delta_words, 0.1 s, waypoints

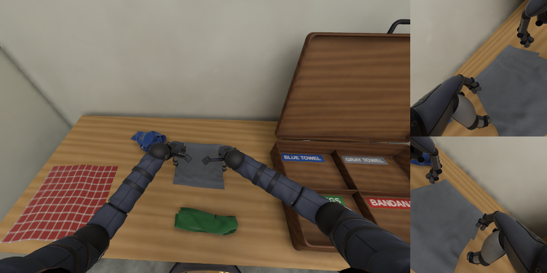R 86 692 420, 0 100 2, -6 -2 100, 60, tips 15 9 125, 24 84 125, 6 84 125, -10 40 66, -21 39 60. L -125 692 445, 0 100 2, -25 2 -97, 60, tips 15 -9 124, 24 -84 125, 6 -85 125, -10 -40 66, -21 -39 59. Base. Head 0 50. Camera 771, 0 77 64, 100 0 0

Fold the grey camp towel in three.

R right 0 tipaway 0 open 1t500499500i500500500m500500500r500500500l500500500 L right 1 cw 1t500500500i500501500m500500500r500500500l500500499 B501500500 E500501
